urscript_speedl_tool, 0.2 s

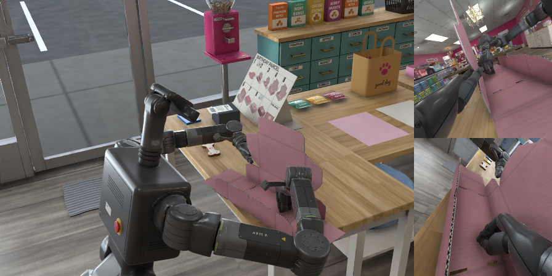R 212 962 1336, 0 100 2, -15 -2 99, 0, tips 12 48 122, 21 48 125, 4 51 125, -12 51 121, -28 53 109. L 128 957 1569, 8 81 -58, -55 52 66, 29, tips 56 -104 74, 27 -142 97, 4 -154 102, -17 -141 102, -40 -123 85. Base. Camera 1738, -2 45 89, 100 5 0

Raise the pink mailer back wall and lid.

speedl(in_tool([0.000, 0.000, 0.000, 0.00, 0.00, 0.00]), a=5) # right
rq_move(255) # right
set_thumb([0.000, 0.000, 0.000]) # right
set_index([0.000, 0.000, 0.000]) # right
set_middle([0.000, 0.000, 0.000]) # right
set_ring([0.000, 0.000, 0.000]) # right
set_little([0.000, 0.000, 0.000]) # right
speedl(in_tool([-0.004, 0.002, -0.001, 0.04, 0.09, -0.07]), a=5) # left
rq_move(181) # left
set_thumb([0.000, 0.000, 0.000]) # left
set_index([0.000, 0.000, 0.000]) # left
set_middle([0.000, 0.000, 0.000]) # left
set_ring([0.000, -0.020, -0.020]) # left
set_little([0.000, 0.000, 0.000]) # left
set_base([0.000, 0.000, 0.00])
